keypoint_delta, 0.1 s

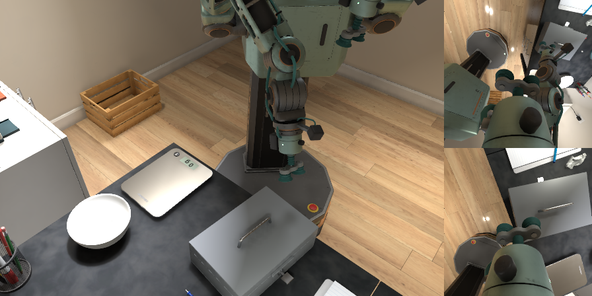R 159 622 572, 11 91 -40, -73 -20 -65, 40. L 261 353 698, -12 99 1, -75 -8 -66, 40. Camera 794, 0 68 73, 100 0 0

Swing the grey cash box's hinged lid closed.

R491492522512485470511479473 L500500500
